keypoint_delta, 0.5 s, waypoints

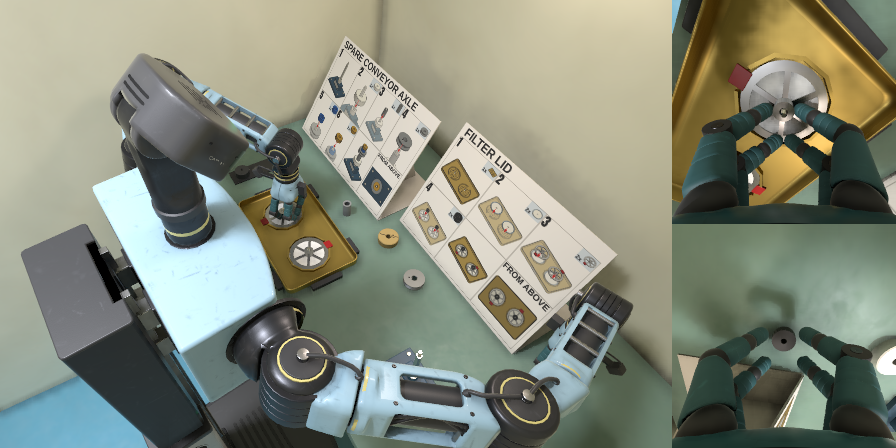R 443 927 386, 0 100 1, -75 0 -67, 31, tips 19 -23 131, 19 23 131, -19 23 131, -19 -23 131. L -119 945 793, -3 100 0, 42 1 91, 20, tips 19 18 131, 19 -19 131, -19 -9 128, -19 8 128. Base. Camera 967, 0 78 62, 100 0 0

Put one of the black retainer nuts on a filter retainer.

R500500500500500500500500500t500499500i500500500m500500500r500500499 L516457459506500509498500490t500506500i500495500m500486503r500514503 B500500500
